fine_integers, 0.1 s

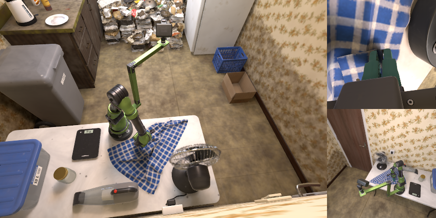R 159 5 775, -43 0 -91, -91 0 43, 9. Camera 534 -223 1819, -32 44 -84, 78 62 3
15891,481,77505,19821,-19740,-4413,887

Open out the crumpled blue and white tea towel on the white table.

15874,453,77520,19807,-19779,-4402,33
